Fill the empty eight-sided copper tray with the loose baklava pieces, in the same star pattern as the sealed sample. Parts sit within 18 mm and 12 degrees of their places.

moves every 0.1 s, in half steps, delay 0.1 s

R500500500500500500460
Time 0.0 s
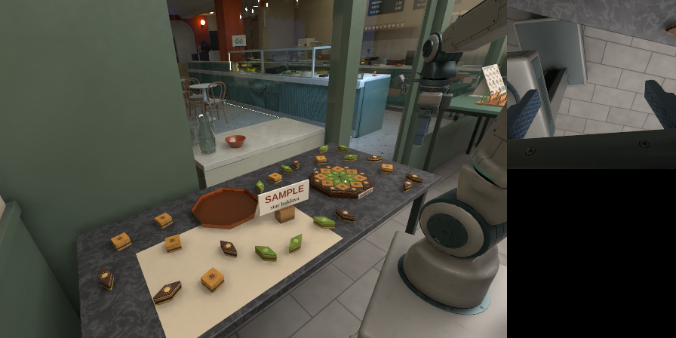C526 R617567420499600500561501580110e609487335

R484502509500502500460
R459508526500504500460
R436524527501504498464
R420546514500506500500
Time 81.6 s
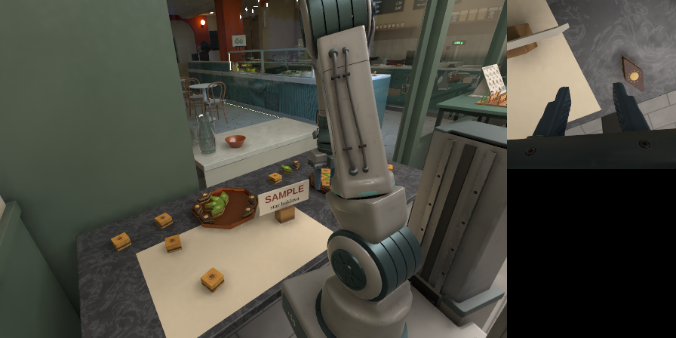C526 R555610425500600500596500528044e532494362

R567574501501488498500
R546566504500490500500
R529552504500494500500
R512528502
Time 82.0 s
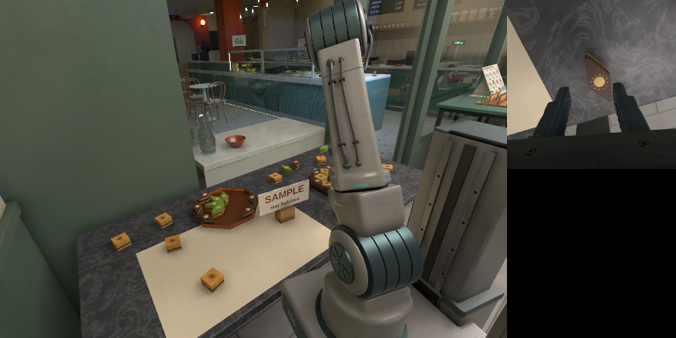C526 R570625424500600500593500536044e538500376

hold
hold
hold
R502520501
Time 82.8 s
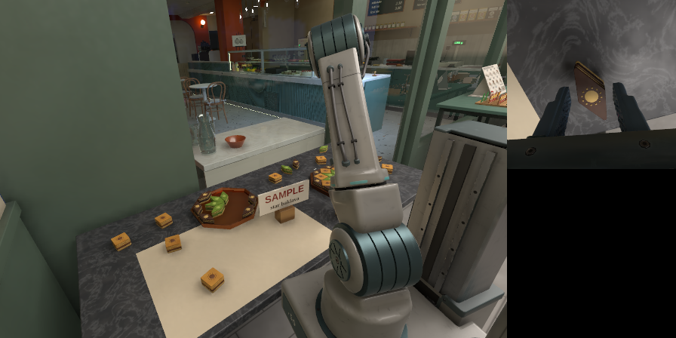C526 R571634425500600500593500537044e540504383

hold
hold
R500500500500500500483
hold
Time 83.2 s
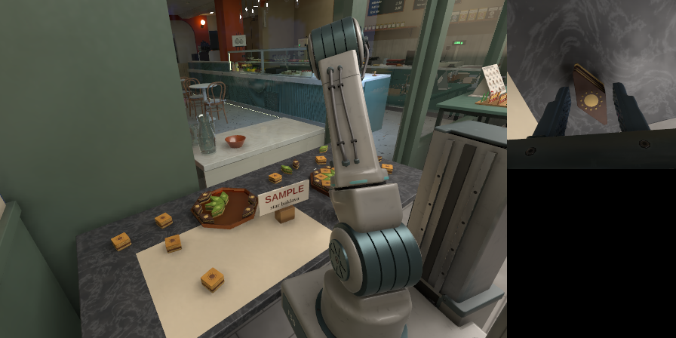C526 R571635425500600500593500537044e540505384

hold
hold
R500496500
R500478500500500500496
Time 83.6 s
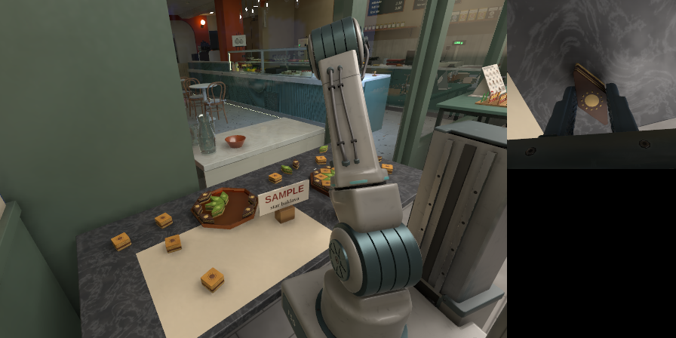C526 R571635425500600500593500537030e540505384

R497462505500498500500
R485460537500490500500
R472468571500484500500
R453476588498478499500
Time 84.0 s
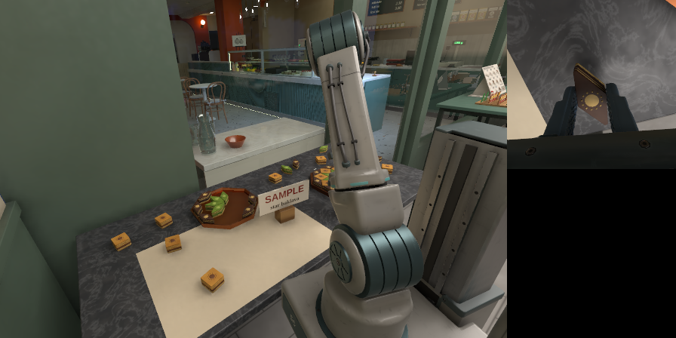C526 R570629428500600501592500540030e538503380

R438478587500476500500
R424478580500476500500
R418482574500478500500
R413486567500478500500
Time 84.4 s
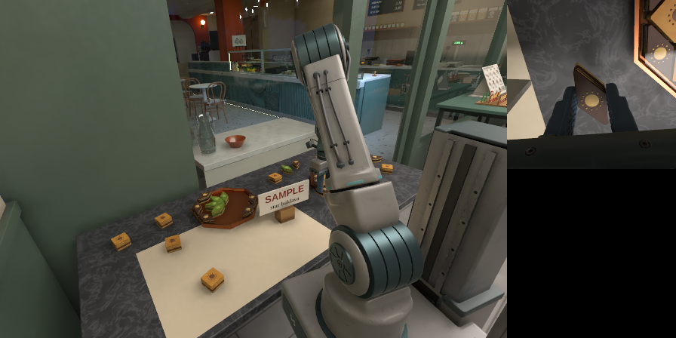C526 R556623448500600500583500556030e532507385

R408488562502476501500
R404488558502476501500
R402490553500476500500
R401492550500476500500
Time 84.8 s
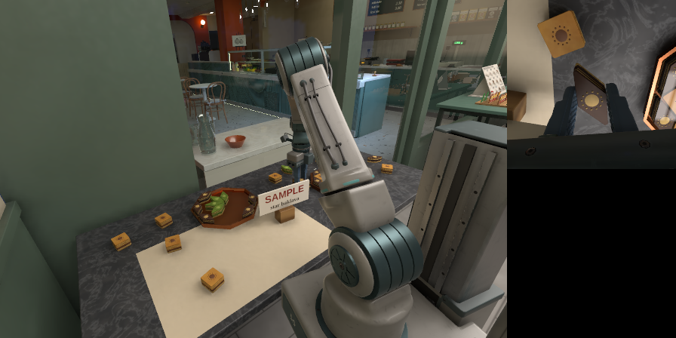C526 R536621461500600500572500570030e524512389

R399494546502476501500
R397496541502478501500
R395496537500476500500
R394498534500476500500
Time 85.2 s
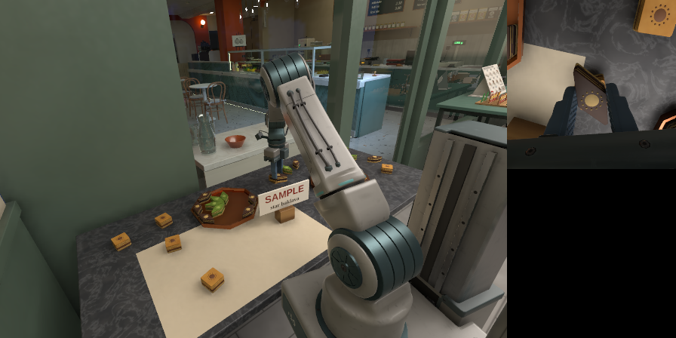C526 R514619471501600500558500581030e516519393

R394500530502476501500
R391502522501476503500
R390504516500478500500
R388508511500478500500
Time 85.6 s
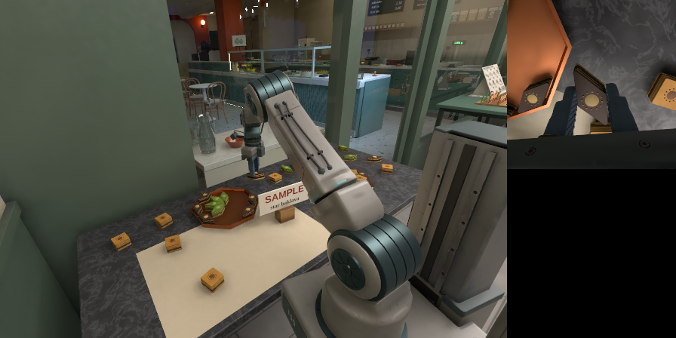C526 R494619476500600500544500590030e508528396

R390512503500476500500
R396514491501476503500
R406516480502480501500
R425516474500484500500
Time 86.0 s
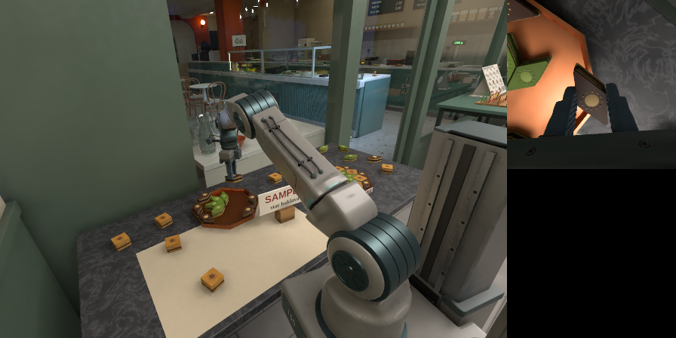C526 R471622477500600500528500596030e500538398

R448514475500488500500e471514487
R476508485
hold
hold
